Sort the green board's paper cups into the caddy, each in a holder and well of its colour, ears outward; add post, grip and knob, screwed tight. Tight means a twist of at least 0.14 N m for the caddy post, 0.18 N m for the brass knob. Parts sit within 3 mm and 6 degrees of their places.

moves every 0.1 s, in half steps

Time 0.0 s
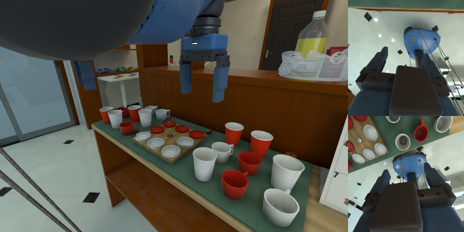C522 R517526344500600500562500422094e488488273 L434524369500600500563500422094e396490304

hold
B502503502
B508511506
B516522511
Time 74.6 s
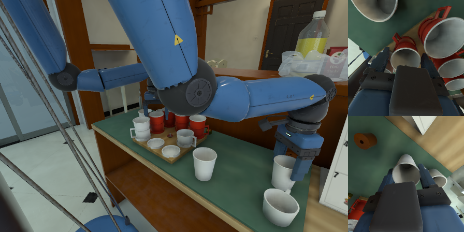C522 R582581341500600501506501400065e507513315 L479576425500600500600500506086e410518385

hold
R500500500500500500504
hold
hold
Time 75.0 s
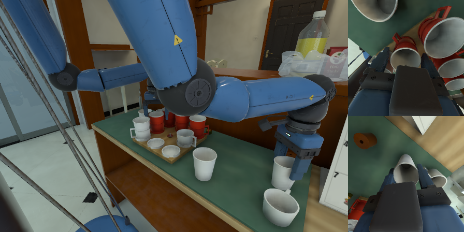C522 R582581341500600501506501400059e506513315 L479576425500600500600500506086e410518385

hold
hold
hold
hold
R500500500500500500497
R500500500500500500509
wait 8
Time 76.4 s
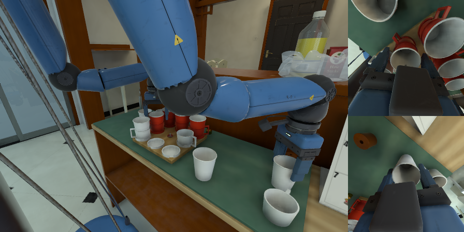C522 R582581341500600501506501400066e507513315 L479576425500600500600500506086e410518385

R490488507498500500490 L498490500
R477474517 L498478500
R460450530 L498466500
R443428543 L498458500
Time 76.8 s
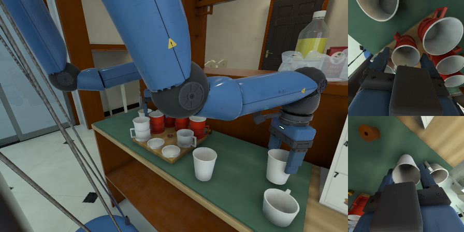C522 R577575345500600500506500400065e502515315 L479572425500600500600500506086e409518385

R424422558500500502514 L500462502
R410430569500500502503 L500474508500502500500
R403450574 L501486524500506500500
R403472574 L501496542500508500500
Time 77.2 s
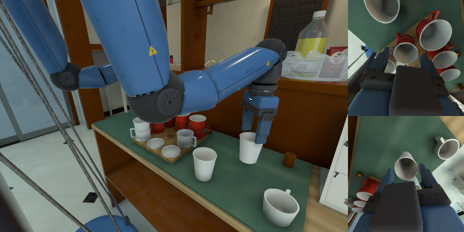C522 R559560359501600500506500400078e493517316 L479565427500600500600500504086e411518387

R403490574 L502500564500514500500
R403498574 L503500584500518500500
R401500574 L504498598500520500500
R401500574 L504498606500522500500
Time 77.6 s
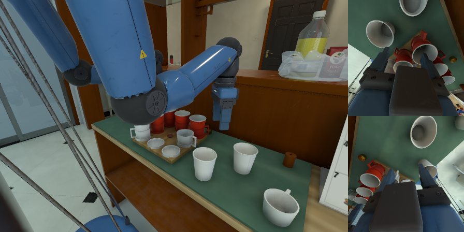C522 R540559373501600499506499400066e485518317 L479566441500600500600500493086e417515395

R403502574 L504498606502522500500
R408502571 L502500598502520500504
R420500561 L503500580502518498500
R437500548 L502504560500514498500
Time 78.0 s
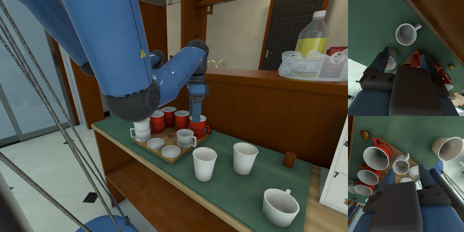C522 R520559388500600499506499400066e482518321 L480566464500600500597500477086e424509408

R458502532 L502518536500508500500
R477506519 L501532518
R490510507 L500542506
R496510502 L500544502
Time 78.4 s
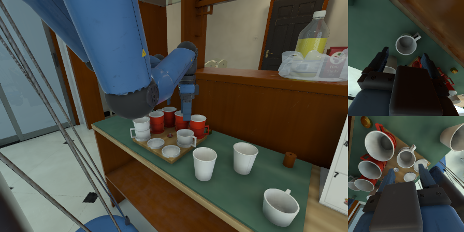C522 R512560395500600499506499400066e481518323 L480571471500600499596500472090e427506413

R500510500 L500536500
R500508500 L500524500
L500512500
hold
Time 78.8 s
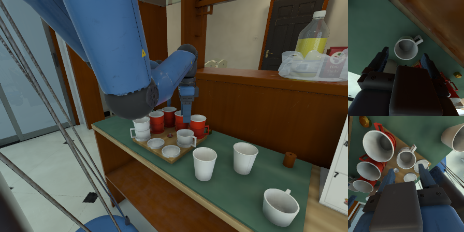C522 R512562395500600500506500400066e481518322 L480578471500600499596500472090e427505413

R500500500
hold
R502500498
R508500493
R519500485
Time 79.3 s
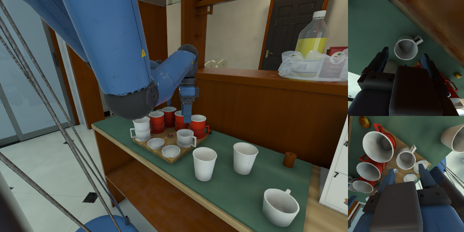C522 R513562394500600500506500400066e481518322 L480578471500600500596500472090e427505413

R536498470
R555498457500502500526
R574500442
R586500433
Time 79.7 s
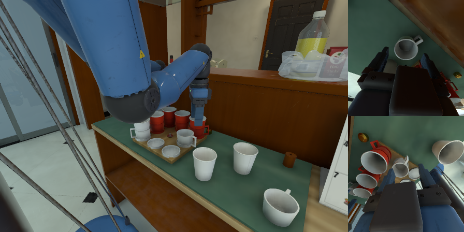C522 R522562387500600500505500400066e483518319 L480578471500600500596500472090e427505413

R591500427
R593498427
R593498427
R588498431
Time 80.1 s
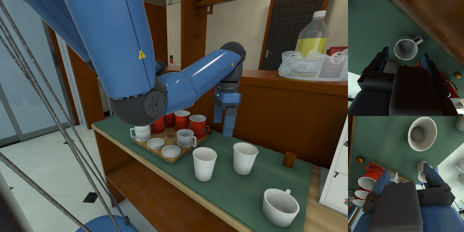C522 R542562371499600500505500400092e487518316 L480578471500600500596500472090e427505413

R576500440
R561500454
R540506470
R521514483
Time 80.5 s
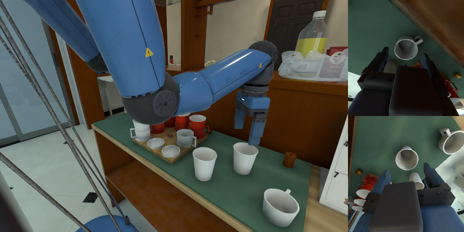C522 R557563359499600500505500400092e492517316 L480578471500600500596500472090e427505413

R508520494500500498500
R502524498
R500524500
R500520500
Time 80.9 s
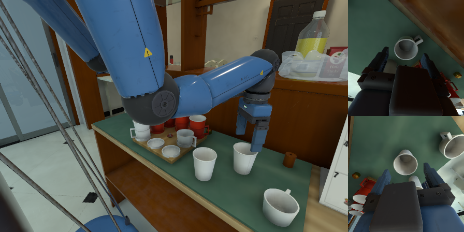C522 R559568358500600500505500400092e492518315 L480578471500600500596500472090e427505413

R500510500
hold
hold
R500512500
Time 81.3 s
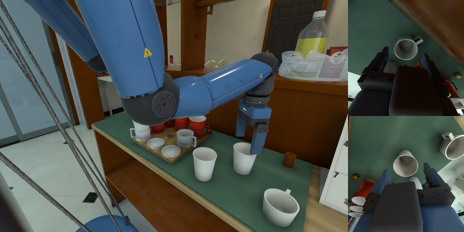C522 R559569358500600500505500400092e491518315 L480578471500600500596500472090e427505413

R502528502
R502542502
R500548500
R500538500
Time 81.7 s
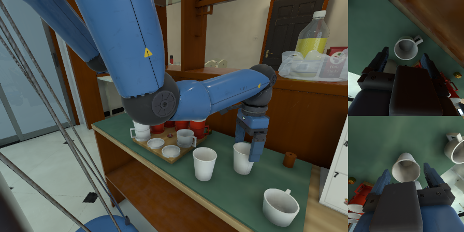C522 R559578358500600500505500400092e492518315 L480578471500600500596500472090e427505413

R500524500
R500512500
hold
hold
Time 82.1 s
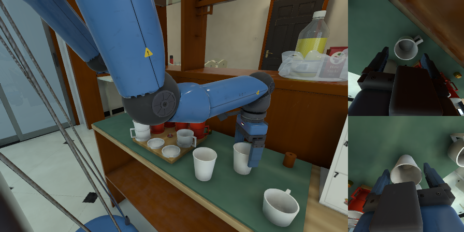C522 R559581358500600500505500400092e492518316 L480578471500600500596500472090e427505413

R500498500500500500467
hold
hold
hold
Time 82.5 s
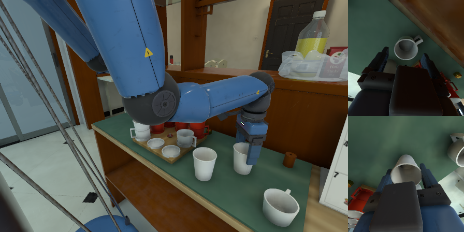C522 R559581358500600500505500400071e492518316 L480578471500600500596500472090e427505413

hold
hold
R498500500500500500490
hold
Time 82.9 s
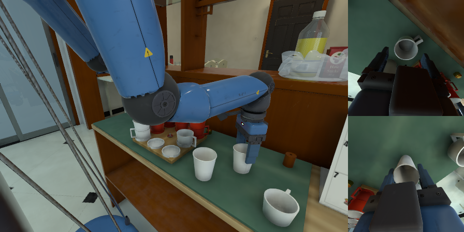C522 R559581358500600500505500400061e492518316 L480578471500600500596500472090e427505413

R500500500500500500505
hold
hold
hold
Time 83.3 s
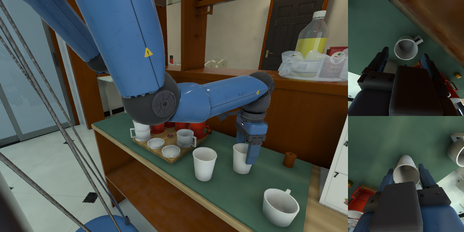C522 R559581358500600500505500400066e492518316 L480578471500600500596500472090e427505413

hold
R500498498500500500497
hold
R500500500500500500509
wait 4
